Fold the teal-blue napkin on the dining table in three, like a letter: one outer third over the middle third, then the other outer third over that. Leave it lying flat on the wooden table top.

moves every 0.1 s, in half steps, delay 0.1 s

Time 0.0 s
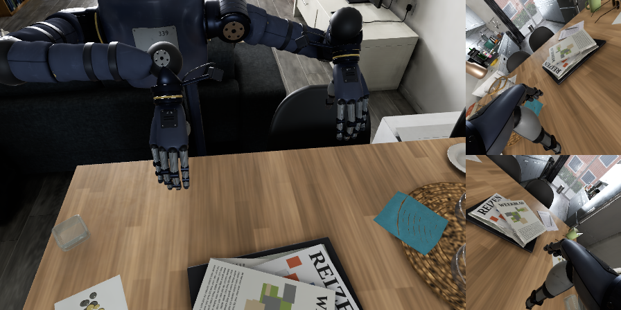C546 R471625364500600500507500400096t515488623i521606624m504606625r487607622l472604602e387573389 L562624398500600500493500600096t515512623i521394624m504394625r487393622l472396602e576621486

hold
R500496500 L500496500
R500484500e500484500 L500484500e500484500
R500468500e500468500 L500468500e500468500
R500456502e500458500 L500456502e500458500
R498450502e500454502 L498448502e502454498
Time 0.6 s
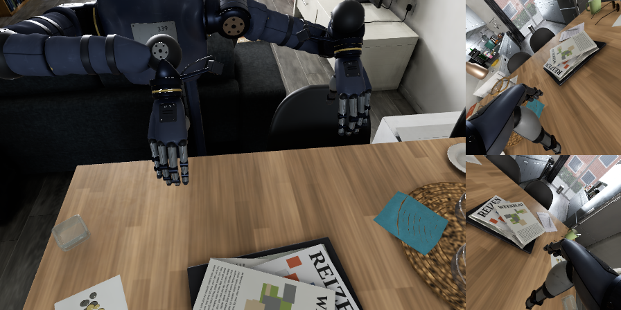C546 R471620364500600500507500400096t515488623i521606624m504606625r487607622l472604602e387570389 L562619398500600500493500600096t515512623i521394624m504394625r487393622l472396602e576617486

R498450500e500456502 L498450500e503454496
R500458500e500460500 L500460500e500460498
R500464500e500462500 L500464500e500462502
R500464500e500462500 L500464500e500462502
R500462500e500462500 L500460500e500462500
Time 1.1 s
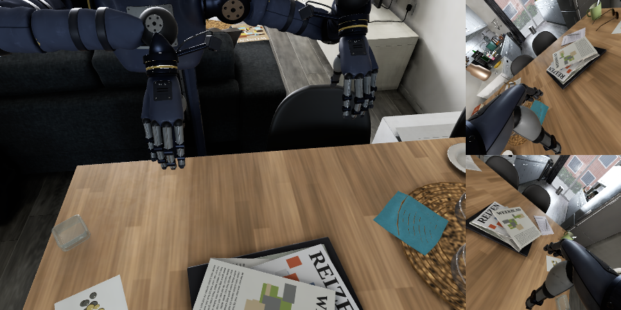C546 R471607364500600500507500400096t515488623i521606624m504606625r487607622l472604602e387558389 L562607398500600500493500600096t515512623i521394624m504394625r487393622l472396602e576605486

R500462500e500462500 L500462500e500462500
R498464500e500464500 L500464500e500464500
R498466500e500466500 L500466500e498466500
R500472500e500468498 L500472500e495470503
R500484500e500478498 L498484500e497480506
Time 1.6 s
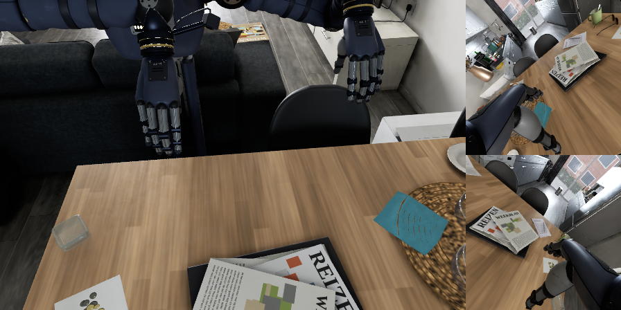C546 R471597364500600500507500400096t515488623i521606624m504606625r487607622l472604602e387548389 L562597398500600500493500600096t515512623i521394624m504394625r487393622l472396602e576595486

hold
hold
hold
hold
L502500500t500499500i500501500m500501500r500501500
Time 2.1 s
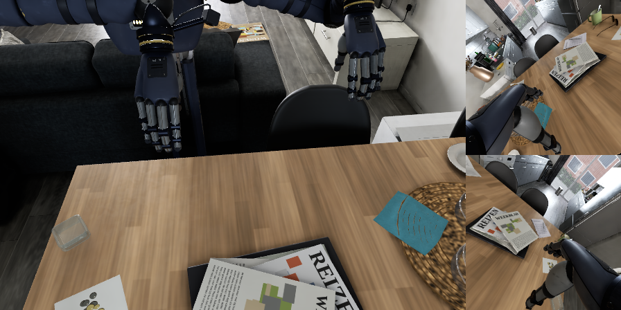C546 R471596364500600500507500400096t515488623i521606624m504606625r487607622l472604602e387545389 L562596398500600500493500600096t515512623i521394624m504394625r487393622l472396602e576592486

L507510495500502500500t500491501i500509501m500509500r500509500l500507504
L514524486500504498500t500488501i500513501m500512500r500512500l500509505
L526542475499506496500t500485501i500513501m500512500r500512500l501509504
L535556466499508496500t500487500i500512500m500512500r500512500l501510504
L540568461499508496500t500488500i500511500m500512500r500512500l500508502
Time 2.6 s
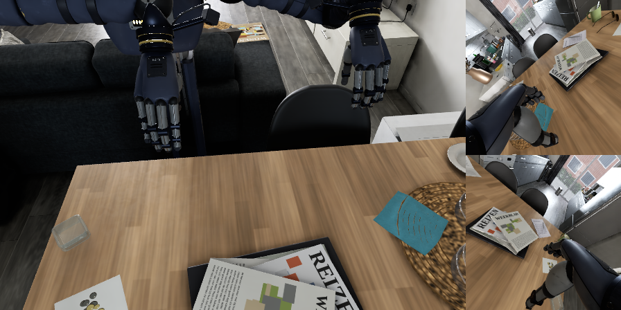C546 R471596364500600500507500400096t515488623i521606624m504606625r487607622l472604602e387545389 L566603394502600500496500600073t515497625i521410626m504407625r488407622l472406607e575593487

L544572458499510496500t500487500i500510500m500512500r500512500l500514501
L544574456499510496500t500488500i500511500m500512500r500512500l500512500
L544574456499510494500t500490500i500512500m500512500r500512500l500511500
L544574456497510494500t500491500i500511500m500512500r500512500
L544572456497510495500t500496500i500506500m500505500r500505500l500505500
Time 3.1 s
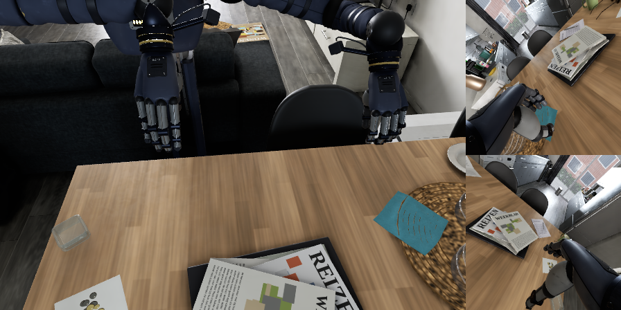C546 R471596364500600500507500400096t515488623i521606624m504606625r487607622l472604602e387545389 L578621383505600500505500600039t515480625i521426626m504425625r488425622l472423609e576593484

L544574458497510495500t500497500i500503500m500504500r500504500l500505500
L542574457497510494500t500498499i500503499
L542576457497510494500t501490497i500507498m500504499
L542576457497510494500t500498500i500501500m500501500
L538580459499510494500t500493499i500503499m500502499
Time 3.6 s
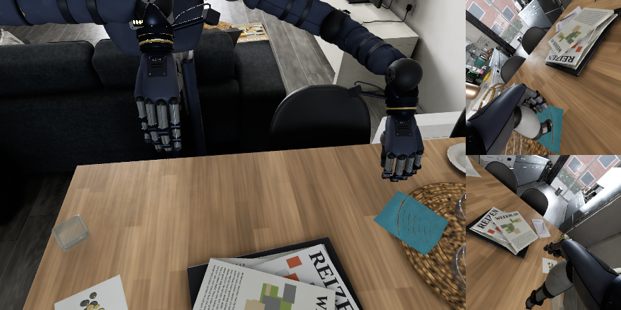C546 R471596364500600500507500400096t515488623i521606624m504606625r487607622l472604602e387545389 L592644370510599497516501599019t516470623i521437624m504434625r488433622l472430609e574598473

L533582462499510496500t499504501i500496501m500499500
L526580469497510495500
L517574476497508494500t500504501
R500500502 L510558483499506496500
L505538491498504498500
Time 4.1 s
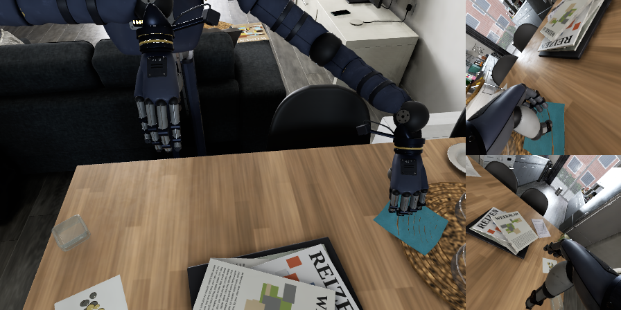C546 R471596364500600500507500400096t515488623i521606624m504606625r487607622l472604602e387545389 L599664362514599495524501597024t515473624i521433625m504434625r488433622l472430609e565608457

L503518496500502498500
L500504498500502498500
hold
hold
hold
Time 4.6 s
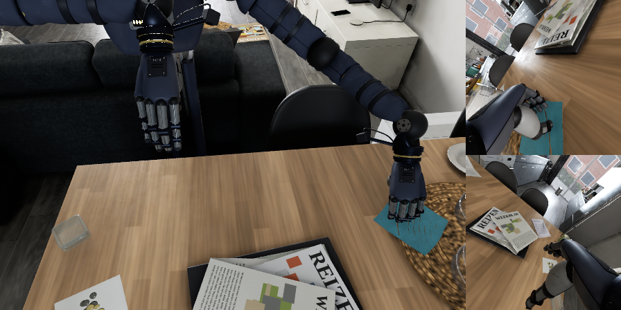C546 R471596364500600500507500400096t515488623i521606624m504606625r487607622l472604602e387545389 L600670361515599495526501597025t515473624i521433625m504434625r488433622l472430609e563609453

Le509488505
Le519476507
Le519470507
Le518470504
Le516472502
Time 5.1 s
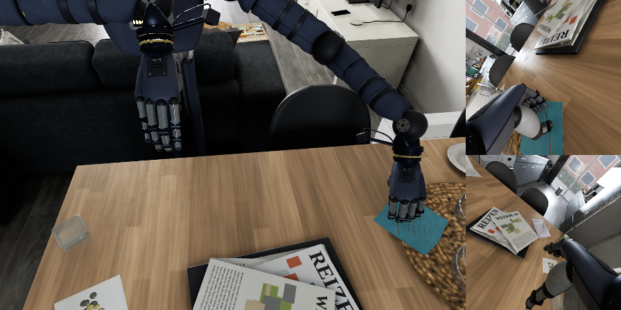C546 R471596364500600500507500400096t515488623i521606624m504606625r487607622l472604602e387545389 L600669361515599495526501597025t515473624i521433625m504434625r488433622l472430609e566605454

Le516472500
Le514472500
Le510474499
Le508474499
Le509476495
